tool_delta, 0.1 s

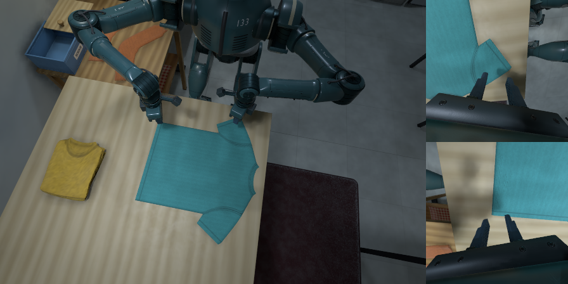R -177 786 380, 0 100 0, 13 0 -99, 35. L 132 788 386, 0 100 0, 50 0 86, 40. Base. Camera 884, 4 94 33, 100 -4 0

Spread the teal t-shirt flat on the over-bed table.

R497502520500500517500 L504500519500500484500 B500500500
